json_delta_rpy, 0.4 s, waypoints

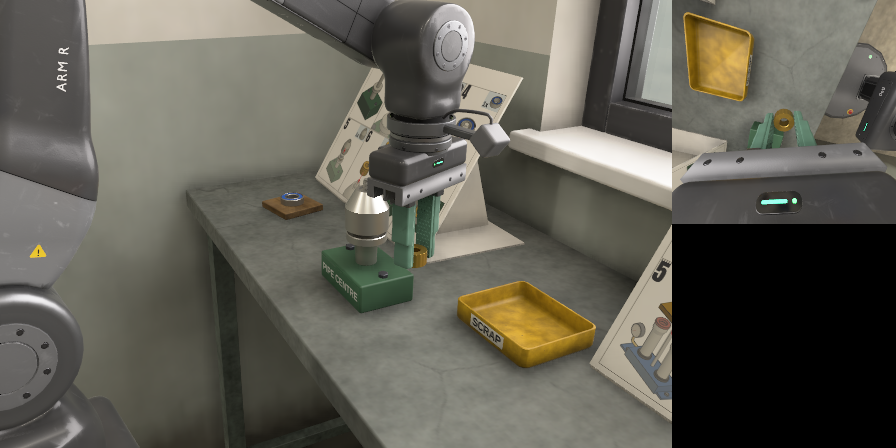R 473 -58 122, 0 0 -100, -99 -17 0, 28. Base. Camera 28 -523 425, 54 74 -39, 81 -59 0

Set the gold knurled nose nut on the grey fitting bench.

{"arm": {"position": {"x": -3.0, "y": -10.3, "z": -54.5}, "rotation": {"roll": 0.1, "pitch": 0.3, "yaw": -25.4}, "grip": 0.00}, "base": {"forward": 0.0, "left": -0.2, "turn_left": 0.0}}
